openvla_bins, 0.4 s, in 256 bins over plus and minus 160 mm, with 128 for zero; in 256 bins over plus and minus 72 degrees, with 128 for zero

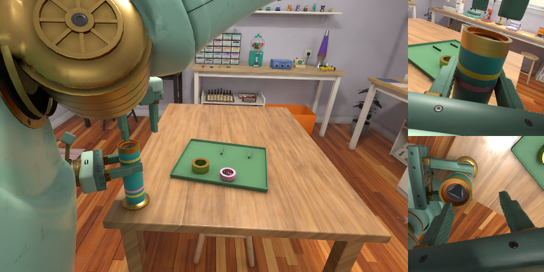R -150 -11 535, -3 89 45, 72 -29 63, 64. L -170 63 565, 92 -16 36, 40 42 -81, 48. Camera 1192, 2 -89 -45

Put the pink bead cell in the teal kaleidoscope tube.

170 121 145 128 128 128 148 128 128 128 128 128 128 99
